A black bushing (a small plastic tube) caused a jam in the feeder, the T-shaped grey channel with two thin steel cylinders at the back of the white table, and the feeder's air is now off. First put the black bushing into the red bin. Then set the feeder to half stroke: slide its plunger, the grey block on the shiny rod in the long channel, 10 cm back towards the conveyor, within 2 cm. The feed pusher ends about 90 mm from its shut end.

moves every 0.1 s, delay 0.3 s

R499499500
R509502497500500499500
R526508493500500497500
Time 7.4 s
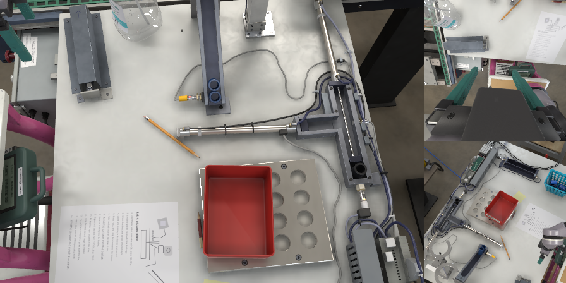C569 R419670368500600500509500400080e362568299

R541514490500500496500
R549518489501500495500
R553519487501500495500
R554517485501500494500
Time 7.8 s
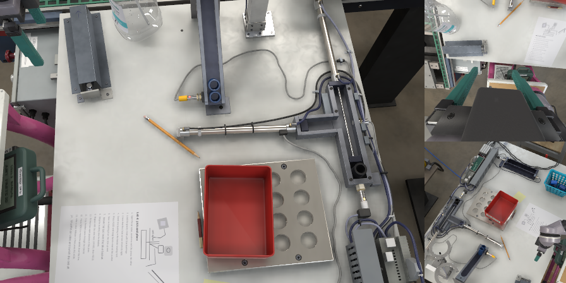C569 R426673366502600500509499400080e364568301

R554515485500500494500
R552514486500500494470
R552515487501500494500
R551515487501500494500
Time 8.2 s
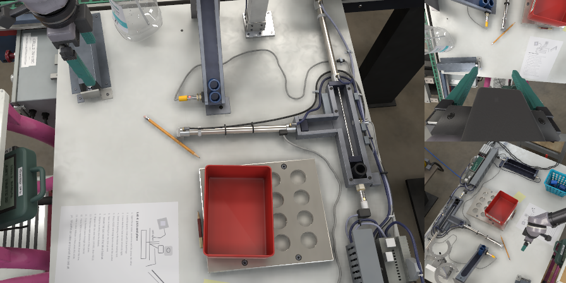C569 R446680361508600501509500400080e374569307

R552515487501500494500
R552516488501500494500
R552516487500500493500
R552515486500500493500
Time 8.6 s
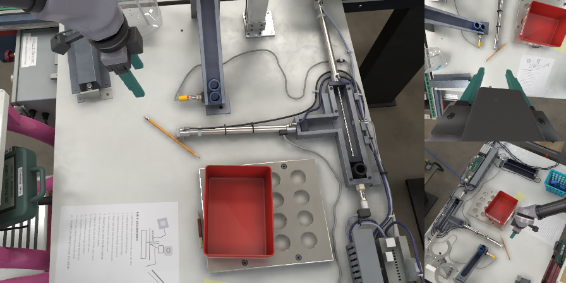C569 R471687354516599501509500400050e387571313

R552514486501500494500
R552515485501500494500
R552516486501500494500
R552516488501500494500
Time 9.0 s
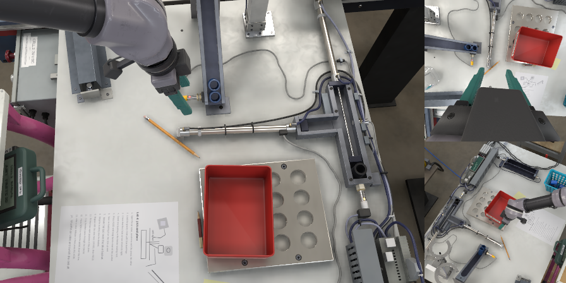C569 R493694348524597502509499400050e401576317

R552516488500500494500
R552516487500500494500
R552517487501500494500
R551517488501500494500
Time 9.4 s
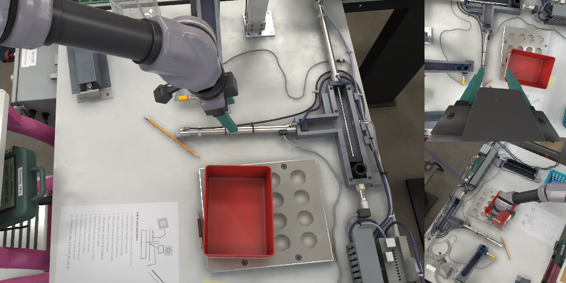C569 R515702342532595503509500400050e417584318

R552518489501500494500
R552520490501500494500
R552521490501500494500
R550520490501500493500
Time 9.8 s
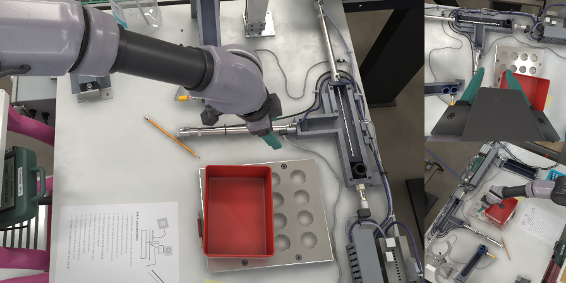C569 R538709336538592503509500400050e432595318

R549521491501500494500
R548523492500500494500
R545526494
R540527496
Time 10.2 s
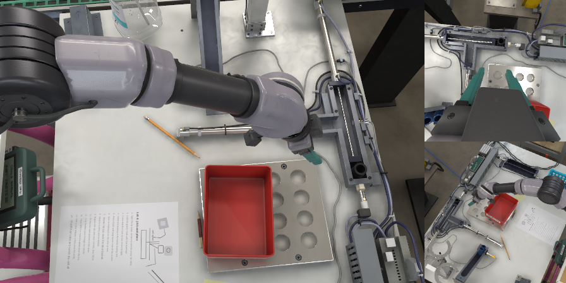C569 R560719331546589504509500400050e447609315

R531526498
R521522499
R511513501
R504505501501500499500
